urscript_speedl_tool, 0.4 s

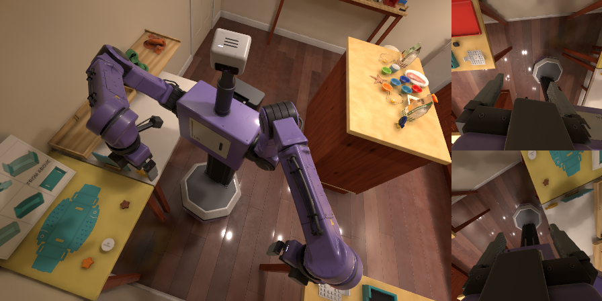R -177 556 246, 0 100 0, -84 0 54, 94. L 249 604 7, 0 100 0, -85 0 53, 94. Base. Camera 1865, 11 86 49, 99 -13 0

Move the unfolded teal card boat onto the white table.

speedl(in_tool([0.000, 0.001, 0.000, 0.00, 0.00, 0.00]), a=5) # right
rq_move(0) # right
speedl(in_tool([0.003, 0.000, 0.000, 0.00, 0.00, 0.00]), a=5) # left
rq_move(0) # left
set_base([0.007, -0.001, -0.452])
